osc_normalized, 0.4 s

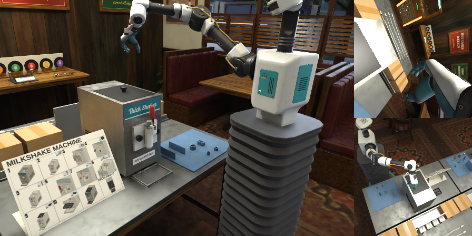R 357 -671 581, -45 -22 -87, 48 -88 -3, 55, tips 15 12 124, 23 82 125, 6 82 125, -10 40 66, -22 39 60. Base. Camera 971 643 759, -53 -76 -36, -83 56 3

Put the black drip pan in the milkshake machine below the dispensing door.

[0.003, 0.000, -0.001, 0.000, 0.000, 0.000, -0.15, 0.000, 0.000, 0.000, 0.000, 0.000, 0.000, 0.000, 0.000, 0.000, 0.000, 0.000, 0.000, 0.000, 0.000, 0.000, 0.486, 0.159, -0.059]
